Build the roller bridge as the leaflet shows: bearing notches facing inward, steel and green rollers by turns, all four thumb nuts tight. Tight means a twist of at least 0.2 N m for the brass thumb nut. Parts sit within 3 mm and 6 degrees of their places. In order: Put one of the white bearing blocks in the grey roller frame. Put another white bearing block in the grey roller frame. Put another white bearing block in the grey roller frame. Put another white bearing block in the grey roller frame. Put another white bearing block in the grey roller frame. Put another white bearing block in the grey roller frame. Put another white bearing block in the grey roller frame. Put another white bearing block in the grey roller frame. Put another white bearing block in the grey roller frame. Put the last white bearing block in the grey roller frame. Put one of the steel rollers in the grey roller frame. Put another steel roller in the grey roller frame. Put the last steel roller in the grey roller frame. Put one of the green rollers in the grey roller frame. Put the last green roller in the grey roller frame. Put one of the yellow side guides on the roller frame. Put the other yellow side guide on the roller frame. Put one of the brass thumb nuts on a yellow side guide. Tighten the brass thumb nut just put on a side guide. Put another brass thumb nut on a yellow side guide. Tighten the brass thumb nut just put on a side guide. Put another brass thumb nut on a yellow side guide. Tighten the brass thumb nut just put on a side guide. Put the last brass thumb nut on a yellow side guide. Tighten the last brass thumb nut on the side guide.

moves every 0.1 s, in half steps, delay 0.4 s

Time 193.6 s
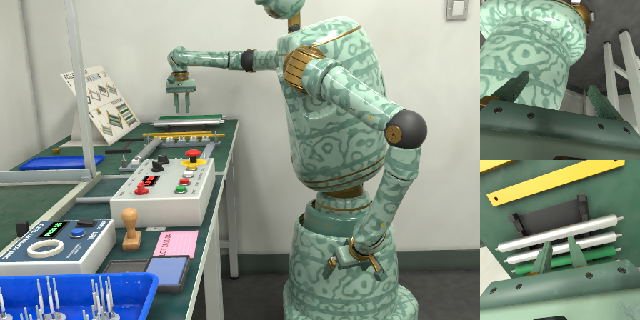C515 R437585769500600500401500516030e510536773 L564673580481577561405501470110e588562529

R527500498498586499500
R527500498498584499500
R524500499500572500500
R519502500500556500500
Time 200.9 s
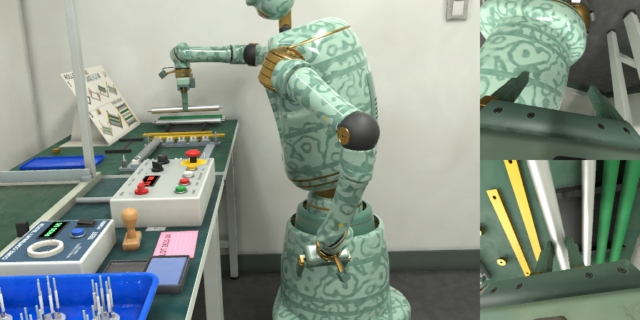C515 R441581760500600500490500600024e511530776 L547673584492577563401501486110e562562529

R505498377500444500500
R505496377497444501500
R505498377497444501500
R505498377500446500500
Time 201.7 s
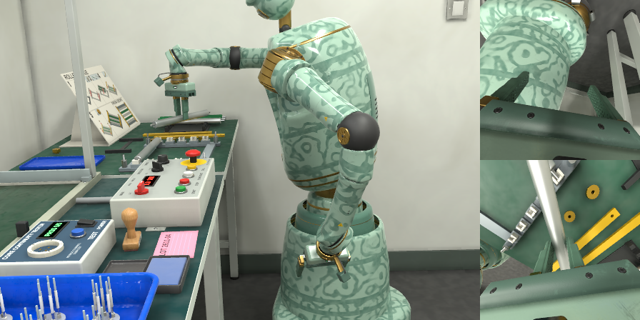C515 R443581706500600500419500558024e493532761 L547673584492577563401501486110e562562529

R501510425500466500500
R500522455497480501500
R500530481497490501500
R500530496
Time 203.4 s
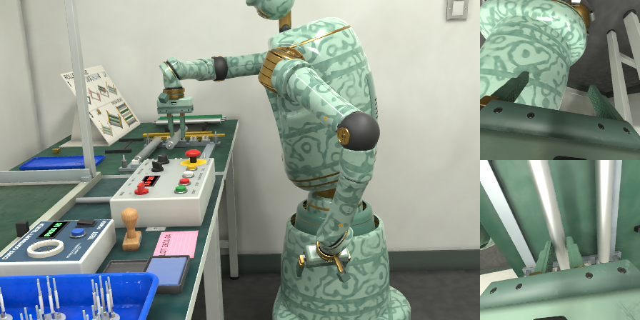C515 R442589665500600500400500506024e477539730 L547673584492577563401501486110e562562529

R499514487500500500500
R499516497
R501516498
R503512499
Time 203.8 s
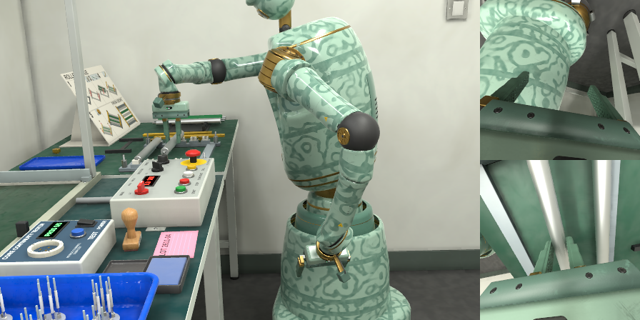C515 R440591654500600500400500507024e475541719 L547673584492577563401501486110e562562529

R502508501
R502504501
R502502501
hold
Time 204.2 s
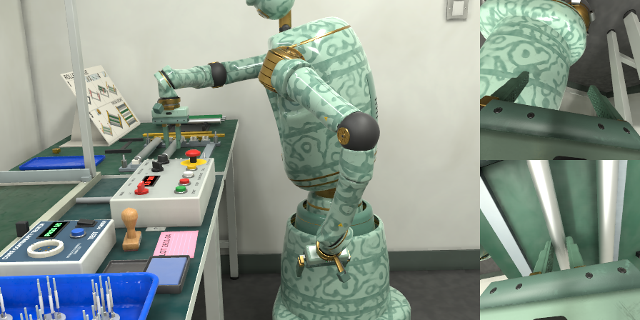C515 R440595653500600500400500507024e475544716 L547673584492577563401501486110e562562529

R500500500
hold
R500502500500500500515
R500502500499500502506
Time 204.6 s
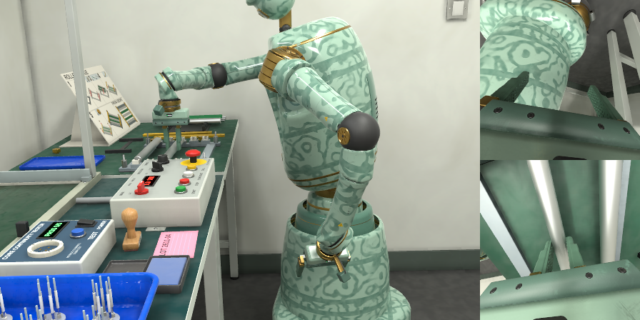C515 R440596653500600500400500507024e475544716 L547673584492577563401501486110e562562529

hold
hold
R500496500
R500484500
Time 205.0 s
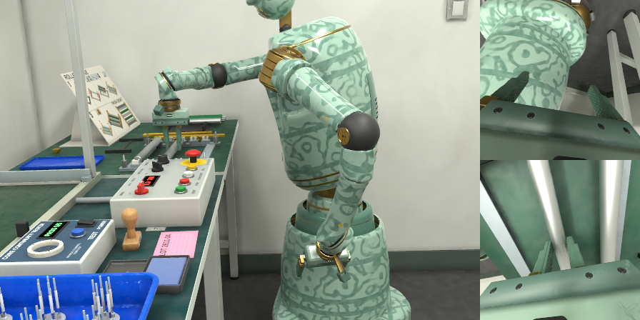C515 R440596653500600500400500507039e475544716 L547673584492577563401501486110e562562529

R501468503500502500500
R504450512500506500500
R507442530500510500500
R510458559501520498500
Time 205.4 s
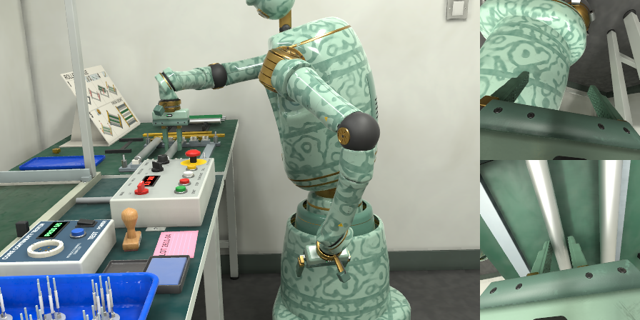C515 R440596653500600499400500507030e475545717 L547673584492577563401501486110e562562529

R515480584501530498500
R520494603500536500500
R521498611500540500500
R523500617499542497500e545496600
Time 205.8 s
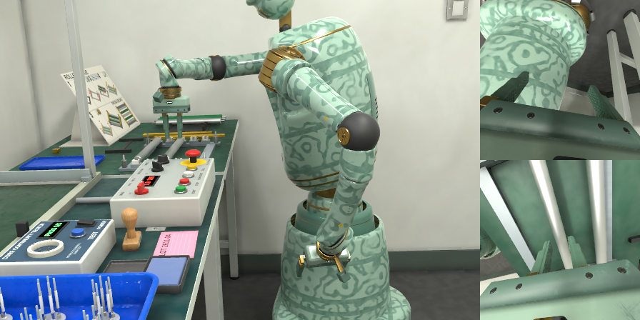C515 R441586658499600499401499513030e475538720 L547673584492577563401501486110e562562529

R523500617499542497500e553498596
R521500618501542498500e558494587
R520498617501542498500
R523500617501542498500
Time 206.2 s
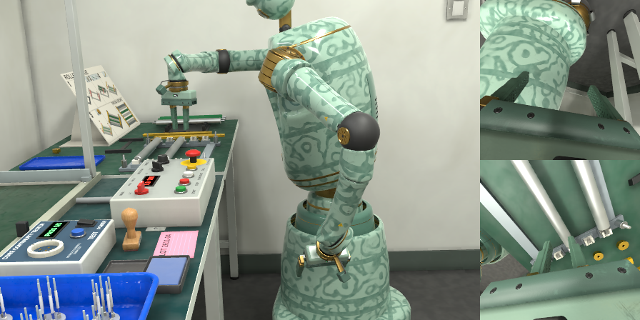C515 R445584681499600499409499540030e480533741 L547673584492577563401501486110e562562529

R523502617501542498500
R523502617501542498500
R523502617501542498500
R521502616501540498500
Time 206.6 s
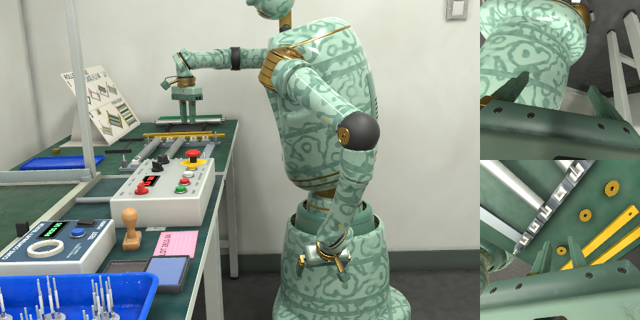C515 R449584707499600499426500567030e493533761 L547673584492577563401501486110e562562529

R520500613501540498500
R519500615500542500500
R522500614502542501500
R522500614503540499500
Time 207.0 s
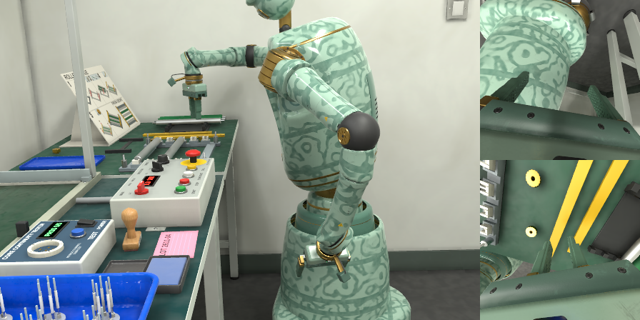C515 R454585732500600499451500587030e510532775 L547673584492577563401501486110e562562529

R521500608501538498500
R517500592500532500500
R511502571502526501500
R506512542503516499500
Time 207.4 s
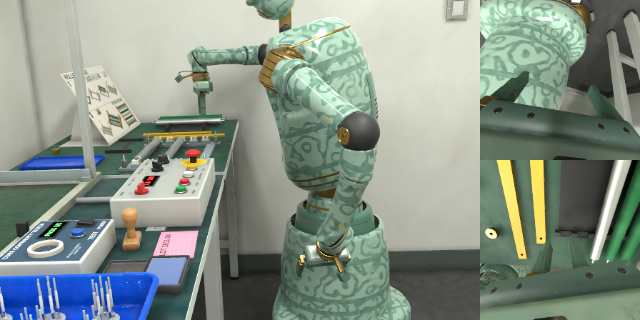C515 R459585758499600499481500598030e525532782 L547673584492577563401501486110e562562529

R503522518501506498500
R501516506
R502504501
hold
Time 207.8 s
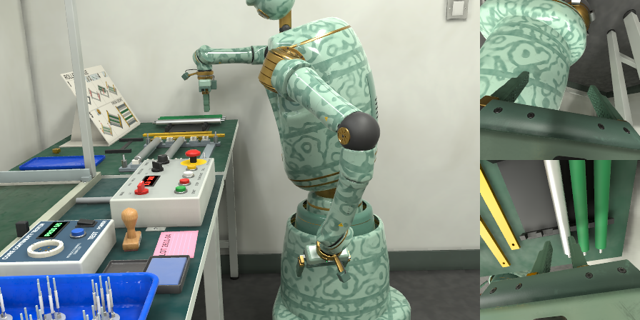C515 R462585776499600500503500600030e533532785 L547673584492577563401501486110e562562529

hold
R490500501
R476502501
R457502501
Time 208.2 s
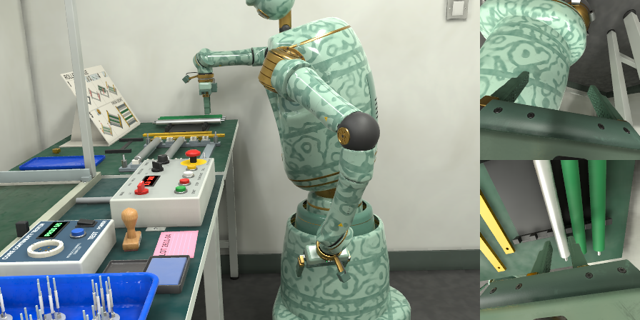C515 R462588777500600500505500600030e533533785 L547673584492577563401501486110e562562529

R441504503
R431504503
R434504503
R451508502
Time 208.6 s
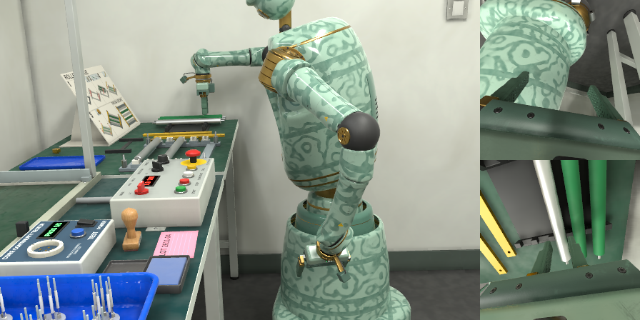C515 R458589778500600500505500600030e531533784 L547673584492577563401501486110e562562529

R471514500
R486524500
R494530501
R500524500
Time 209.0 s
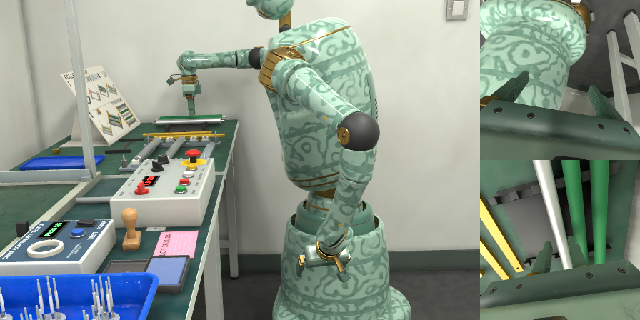C515 R445590778501600499504501600030e517534779 L547673584492577563401501486110e562562529

R500514500
R501506498
hold
hold
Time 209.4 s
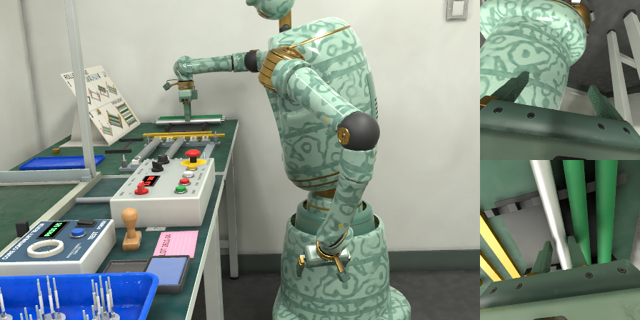C515 R442595778501600500505500600030e513537777 L547673584492577563401501486110e562562529

R502500501500502500485
hold
R499498497499500502500
hold
hold
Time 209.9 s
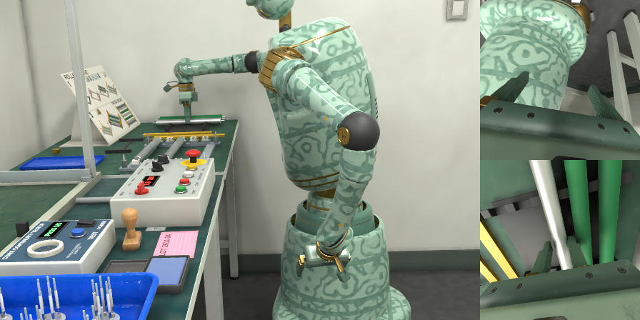C515 R442597778500600500505500600030e513538777 L547673584492577563401501486110e562562529

hold
R499486497
R499470497
R501446498
R504432498
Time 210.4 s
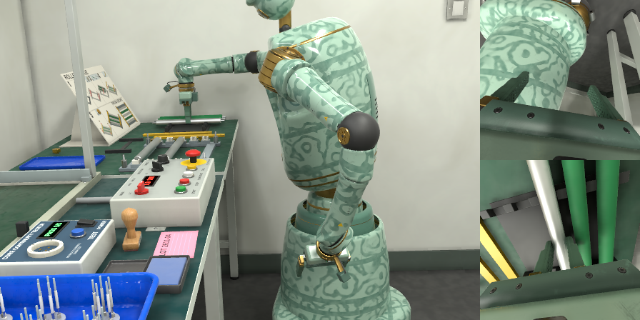C515 R442597779500600500505500600024e513538777 L547673584492577563401501486110e562562529

R504436491500496500500
R505452477500490500500
R509474449500478500500
R514490419500468500500
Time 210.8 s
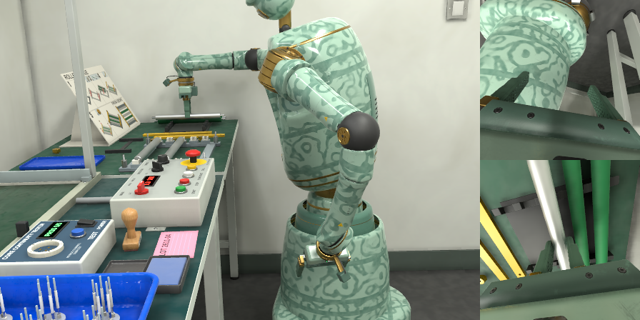C515 R442589778499600500505500600024e514535777 L547673584492577563401501486110e562562529

R519494396500458500500
R522496384500452500500
R524498378498450499500
R525498376499450497500
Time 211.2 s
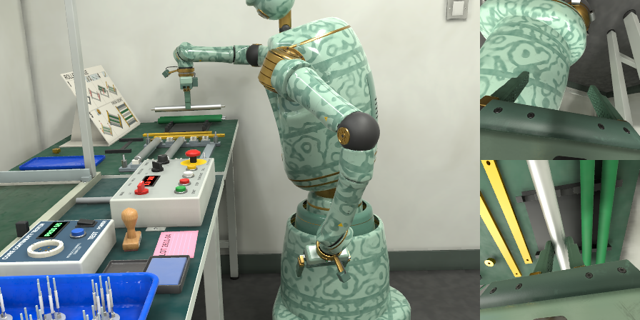C515 R443581770499600500493500600024e515531778 L547673584492577563401501486110e562562529

R525498376498450499500
R524498378498450499500
R523500379500450500500
R523500379500450500500
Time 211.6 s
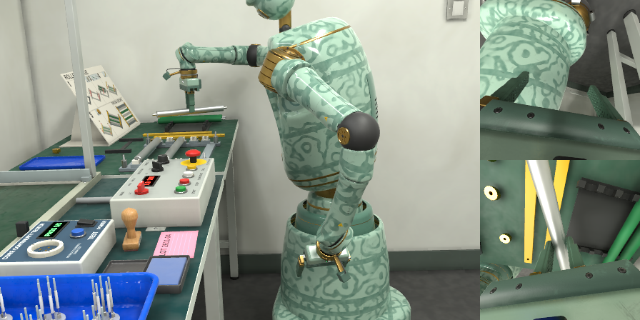C515 R448581745499600500458500591024e513531777 L547673584492577563401501486110e562562529

R523498379498452499500
R523496379498452499500
R524498378500450500500
R524498378499450502500
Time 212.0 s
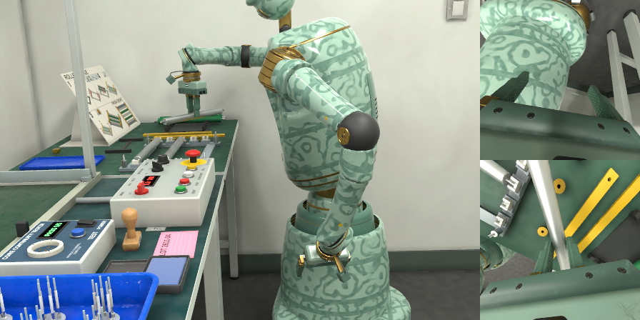C515 R453581718499600501427499568024e504531771 L547673584492577563401501486110e562562529

R523498386497454501500
R522500400498458499500
R516512427498470499500
R511524453497482501500
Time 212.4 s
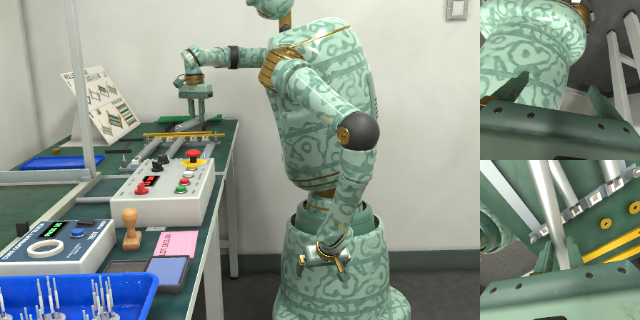C515 R458581691500600501407499536024e491531758 L547673584492577563401501486110e562562529

R505530477499492502500
R502528494500498500500
R500516500
hold
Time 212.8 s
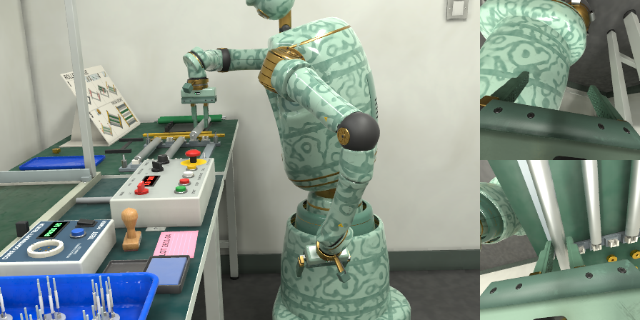C515 R462583672500600500400500509024e481532742 L547673584492577563401501486110e562562529

hold
hold
R501500491
R499500480
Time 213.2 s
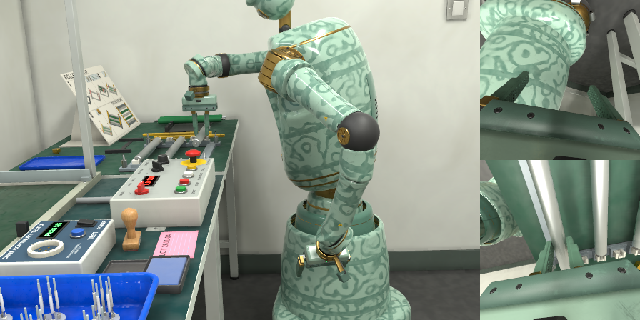C515 R462589670500600500400500507024e480537740 L547673584492577563401501486110e562562529

R499500461
R498502444e481506448
R497502438e483510441
R496504440e485506445
R498506456
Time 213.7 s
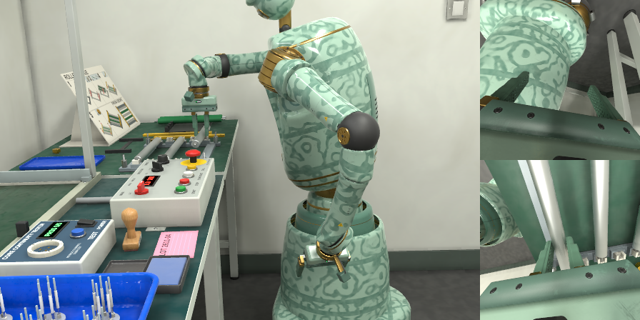C515 R462589668500600500400500508024e479537738 L547673584492577563401501486110e562562529

R500510471
R500514486
R502516497
R502514501
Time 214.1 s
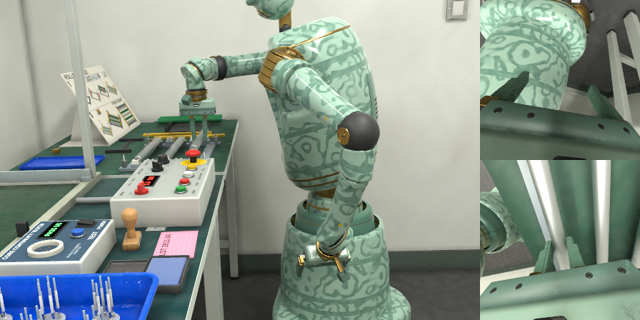C515 R461590656500600500400500508024e476538726 L547673584492577563401501486110e562562529

R501512503
R500508500
R500504500
hold
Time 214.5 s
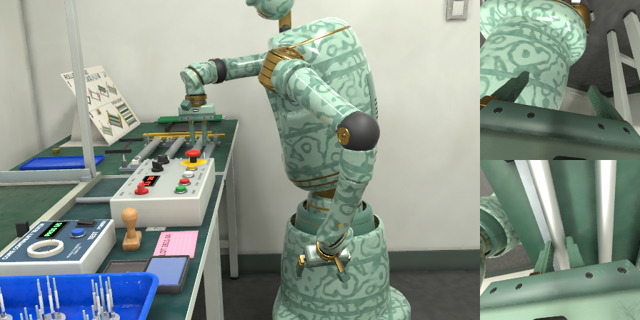C515 R461594652500600500400500508024e475541722 L547673584492577563401501486110e562562529

hold
hold
hold
R500502500500500500515
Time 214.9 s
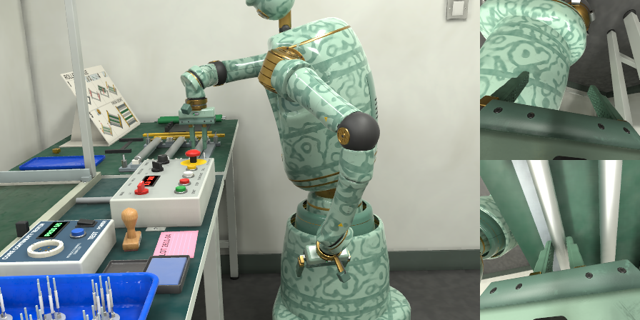C515 R461596652500600500400500507024e475543722 L547673584492577563401501486110e562562529

R500502500500500500506
hold
R503498499
R503488499
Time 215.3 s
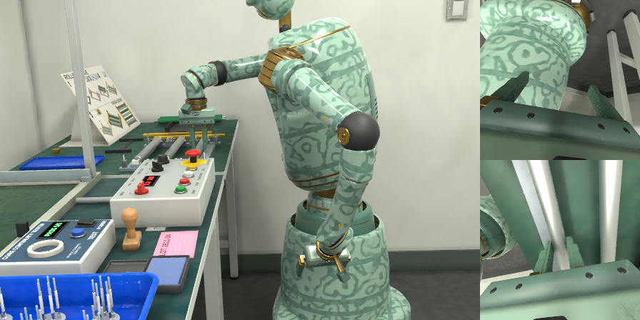C515 R461596652500600500400500507024e475543722 L547673584492577563401501486110e562562529

R502472501
R502458511500504500500
R504446527500510500500
R506452554500518500500
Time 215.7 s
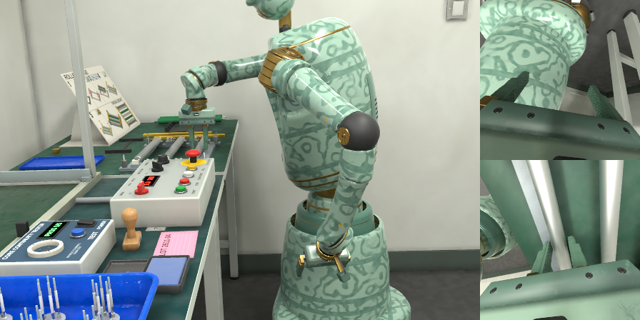C515 R461596652500600500400500507030e475543722 L547673584492577563401501486110e562562529

R510476585500526500500e524480582
R512494607500534500500e536494599
R514500618501540498500e548492607
R514500623501540498500e561492608
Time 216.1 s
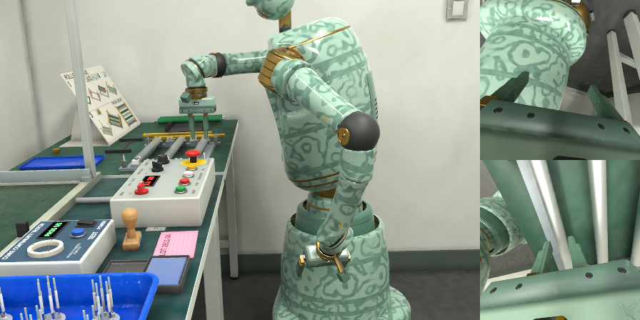C515 R462586656500600500401500513030e475536725 L547673584492577563401501486110e562562529

R514498626501540498500e572494603
R514500626501542498500
R514500626501542498500
R515500624501540498500
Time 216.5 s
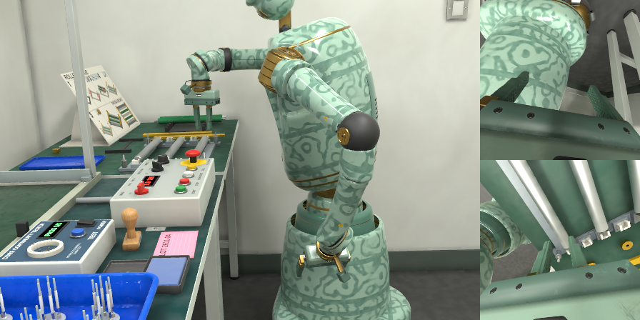C515 R464585680499600499408500539030e483532746 L547673584492577563401501486110e562562529

R515500621503540499500
R514500623503540499500
R513500625500540500500
R513500625500542500500
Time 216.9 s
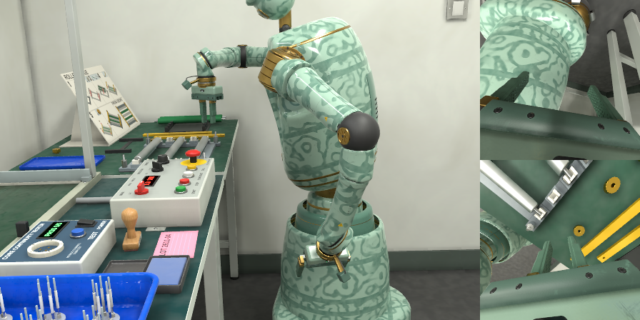C515 R467584707500600499424500565030e500531768 L547673584492577563401501486110e562562529

R514502623501542498500
R514502623503540499500
R514502623503540499500
R514500623501542498500
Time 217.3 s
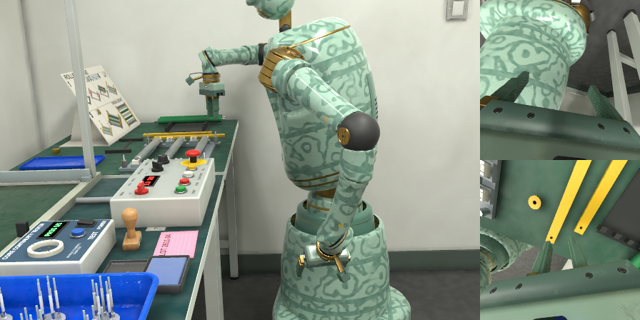C515 R470584734499600499447501585030e522531781 L547673584492577563401501486110e562562529

R515500624500540500500
R515500614502536501500
R512500593503530499500
R507508566503522499500
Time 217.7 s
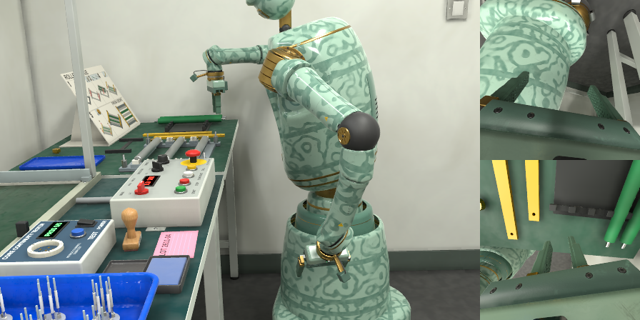C515 R473585761500600499476501597030e539531786 L547673584492577563401501486110e562562529

R503520535502512501500
R500520514502504501500
R500510504
hold
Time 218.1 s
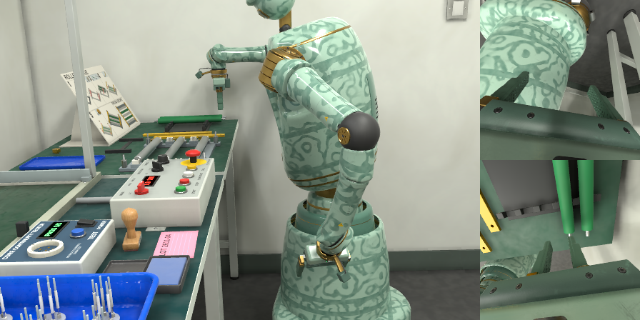C515 R476585783500600499501501600030e547532787 L547673584492577563401501486110e562562529

hold
R488500500
R474500500
R451502502
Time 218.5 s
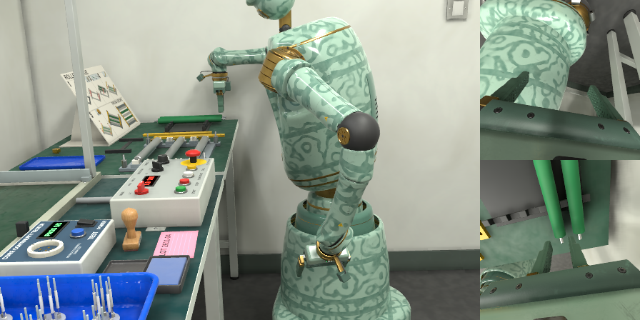C515 R476588787499600500505500600030e548533787 L547673584492577563401501486110e562562529

R430502505
R416502505
R411502505
R415502503
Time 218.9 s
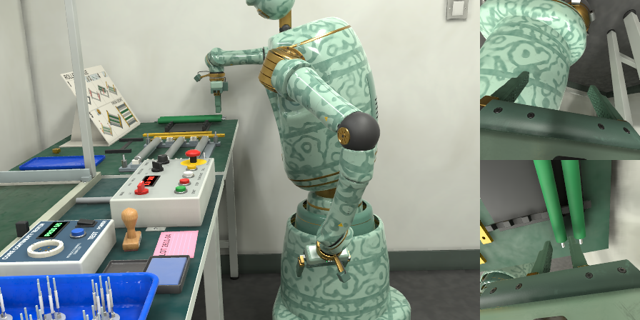C515 R472589787499600500505500600030e545533787 L547673584492577563401501486110e562562529

R425504502
R444508502502500501500
R465512503
R484522502
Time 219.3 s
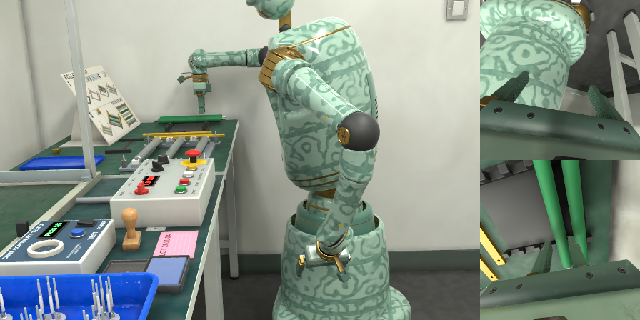C515 R453589788500600499505501600030e527534783 L547673584492577563401501486110e562562529

R496532500e497506498
R500526500
R500516500
hold
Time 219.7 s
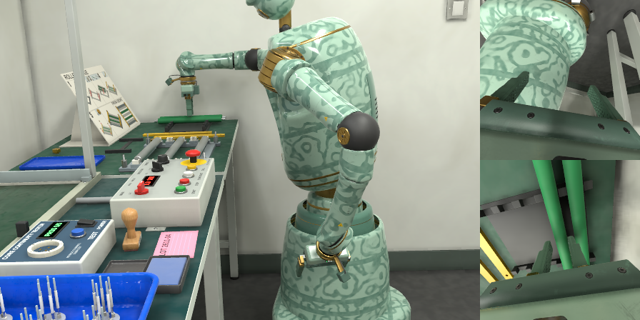C515 R443592788500600499505501600030e514535777 L547673584492577563401501486110e562562529

hold
hold
R502500501500500500485
hold
